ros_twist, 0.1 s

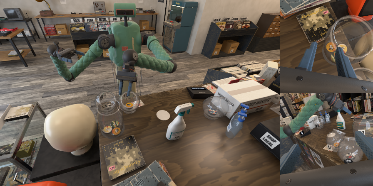R 554 -467 337, 63 77 -7, 77 -63 -3, 110. L 952 -214 266, 60 -33 -73, -53 -85 -5, 38. Camera 1498 -296 717, -74 23 -63, 29 96 1

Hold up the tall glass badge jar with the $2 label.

right_twist: {linear: {x: 0.001, y: 0.000, z: 0.000}, angular: {x: 0.00, y: 0.00, z: 0.00}}
right_gripper: {position: 0.110}
left_twist: {linear: {x: 0.035, y: -0.052, z: -0.021}, angular: {x: -0.03, y: 0.06, z: 0.04}}
left_gripper: {position: 0.038}
